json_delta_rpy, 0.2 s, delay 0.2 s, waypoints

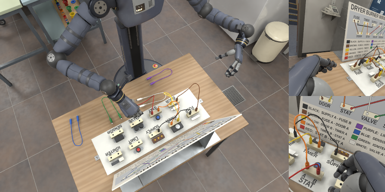R 511 -269 91, 0 40 -92, 100 4 1, 10, tips 14 29 124, 15 65 126, 6 44 74, -10 40 66, -21 39 59. L 539 236 140, -15 -79 -59, -96 25 -9, 96, tips 15 12 123, 21 -106 124, 4 -106 125, -13 -107 122, -28 -104 102. Camera 941 -442 1131, -42 20 -89, 51 86 -4

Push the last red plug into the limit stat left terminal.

{"right": {"position": {"x": -21.3, "y": -16.5, "z": 0.0}, "rotation": {"roll": -15.7, "pitch": 0.5, "yaw": -2.5}, "thumb": {"thumb_x": 0.0, "thumb_y": -0.1, "thumb_z": 0.0}, "index": {"index_x": -0.1, "index_y": -0.3, "index_z": -0.1}, "middle": {"middle_x": -0.2, "middle_y": 0.3, "middle_z": -0.1}, "ring": {"ring_x": -0.1, "ring_y": 0.1, "ring_z": -0.6}, "little": {"little_x": 0.3, "little_y": 0.0, "little_z": 0.0}}, "left": {"position": {"x": 0.3, "y": -0.2, "z": -0.5}}}
